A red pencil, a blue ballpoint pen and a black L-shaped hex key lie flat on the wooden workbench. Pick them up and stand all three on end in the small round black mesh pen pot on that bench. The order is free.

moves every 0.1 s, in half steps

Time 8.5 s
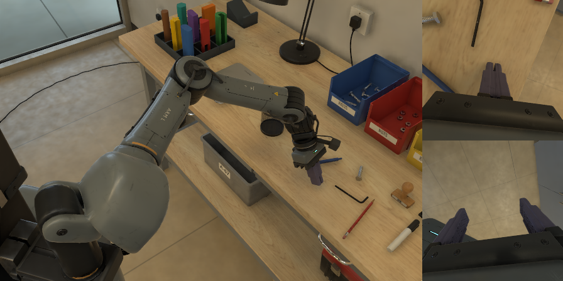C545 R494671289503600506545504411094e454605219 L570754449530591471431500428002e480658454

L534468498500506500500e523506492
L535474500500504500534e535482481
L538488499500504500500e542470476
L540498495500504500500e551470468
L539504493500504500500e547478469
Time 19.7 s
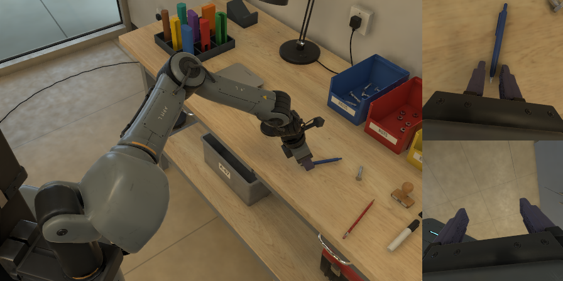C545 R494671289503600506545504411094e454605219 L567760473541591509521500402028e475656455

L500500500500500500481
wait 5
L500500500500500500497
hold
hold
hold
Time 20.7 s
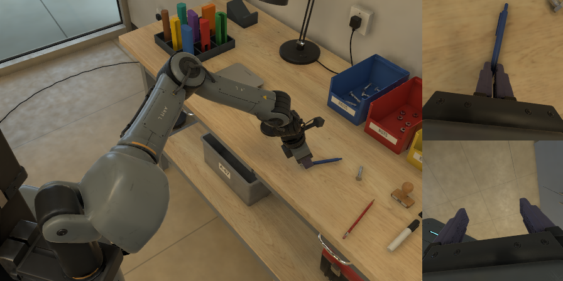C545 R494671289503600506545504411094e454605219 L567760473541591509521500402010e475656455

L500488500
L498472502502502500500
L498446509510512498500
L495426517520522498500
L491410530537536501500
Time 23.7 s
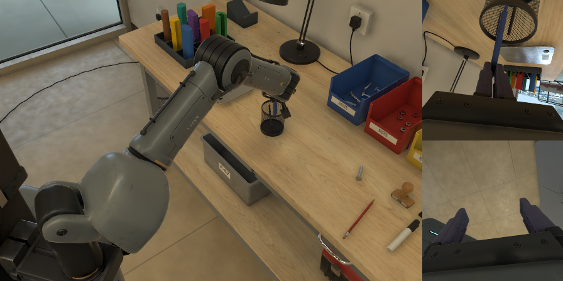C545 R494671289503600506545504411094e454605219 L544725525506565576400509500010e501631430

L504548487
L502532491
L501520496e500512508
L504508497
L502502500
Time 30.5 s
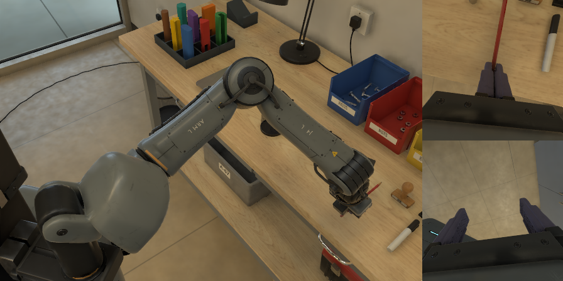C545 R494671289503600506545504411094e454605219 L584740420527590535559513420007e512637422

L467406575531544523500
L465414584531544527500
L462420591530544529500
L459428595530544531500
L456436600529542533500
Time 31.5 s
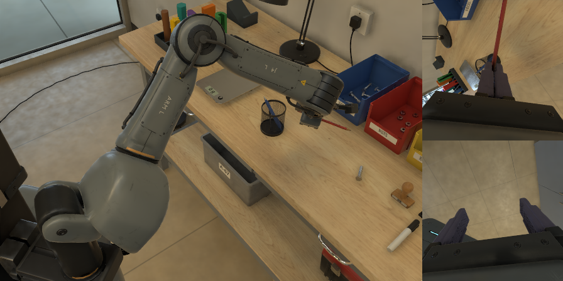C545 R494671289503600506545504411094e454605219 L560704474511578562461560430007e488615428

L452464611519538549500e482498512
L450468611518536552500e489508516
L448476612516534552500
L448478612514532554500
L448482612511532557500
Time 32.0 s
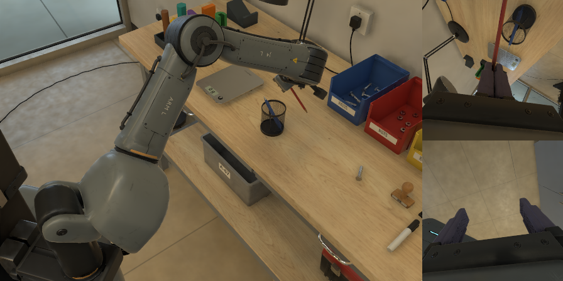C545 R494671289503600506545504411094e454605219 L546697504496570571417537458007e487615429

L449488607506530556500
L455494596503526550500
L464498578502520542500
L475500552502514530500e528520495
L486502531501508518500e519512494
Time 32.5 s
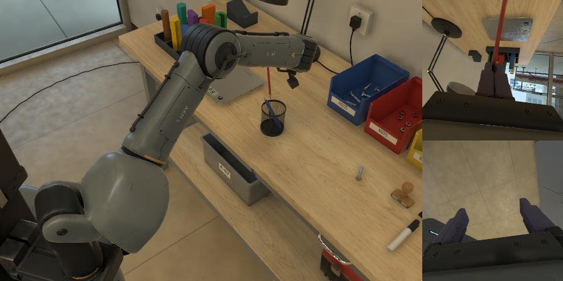C545 R494671289503600506545504411094e454605219 L536695526483565575403502476007e494621429

L494502513501504508500
L499502504
L500500500
hold
L500502500
L500516500
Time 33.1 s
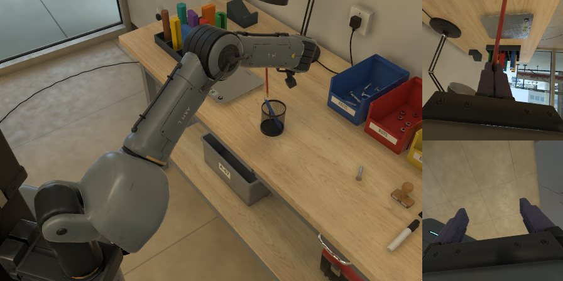C545 R494671289503600506545504411094e454605219 L535696527483564575403500477007e495622429

L500534498
L499554496
L501566494
L502570487
L501570484
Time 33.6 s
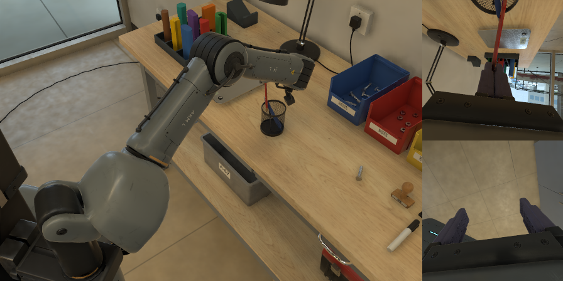C545 R494671289503600506545504411094e454605219 L535712525483564575403500477007e498628431

L501568482
L501566482
L501554486
L502544487
L502530491
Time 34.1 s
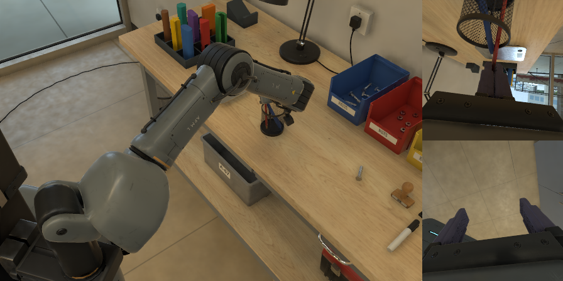C545 R494671289503600506545504411094e454605219 L536727521483564575403500477007e502635433

L501518496
L500508498
hold
hold
hold
L500500500498500500511
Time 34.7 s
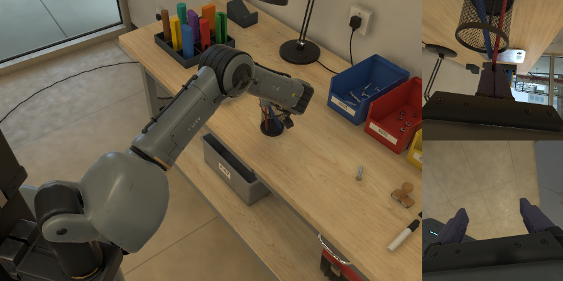C545 R494671289503600506545504411094e454605219 L536729520483564575403500477007e502636433

hold
L500500500500500500500
hold
hold
hold
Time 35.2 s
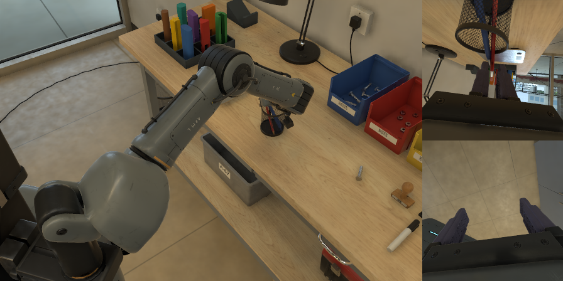C545 R494671289503600506545504411094e454605219 L536729520483564575403500477018e502636433

hold
hold
L501488494
L504474487500500498500
L509454472494504491500
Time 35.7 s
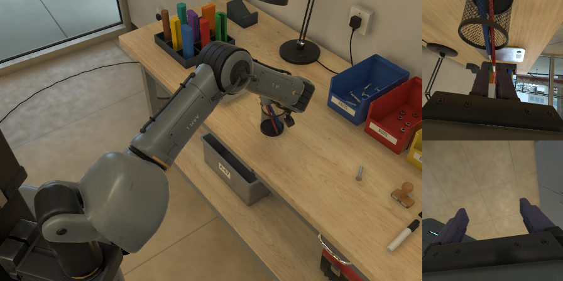C545 R494671289503600506545504411094e454605219 L536725518484565574402501478018e501634432

L509442460487506484500
L501444453477508476500
L494456446468510471500
L486466437462510471500
L476474429461508475500
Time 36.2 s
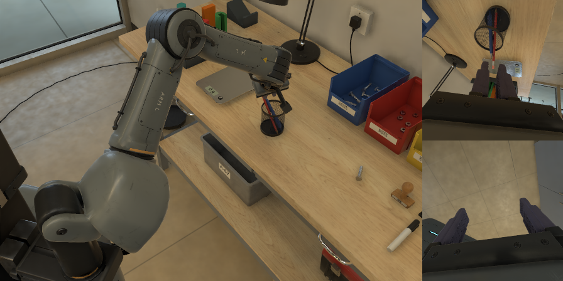C545 R494671289503600506545504411094e454605219 L535712503508583555404520483018e478614434

L471482432466506484500
L477490451480504494500
L487496472491502498500
hold
L498500498498500500500
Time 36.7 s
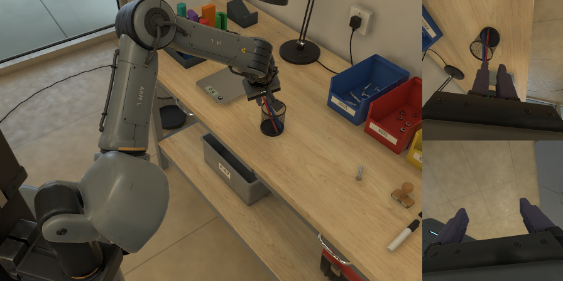C545 R494671289503600506545504411094e454605219 L531710494514589544404523483018e464608434

L500500500
hold
hold
hold
hold
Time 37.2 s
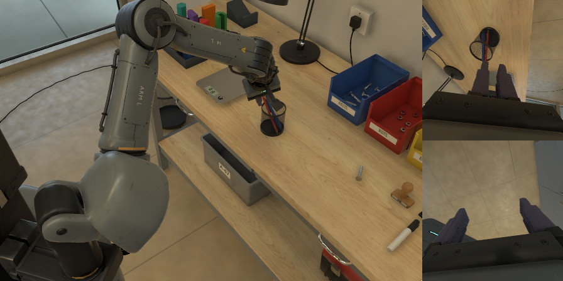C545 R494671289503600506545504411094e454605219 L531710494514589544404523483018e464608434

hold
hold
hold
hold
hold
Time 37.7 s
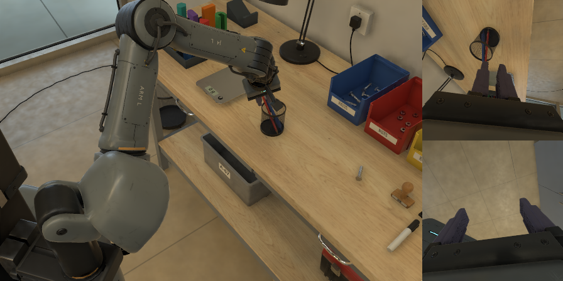C545 R494671289503600506545504411094e454605219 L531710494514589544404523483018e464608434

done
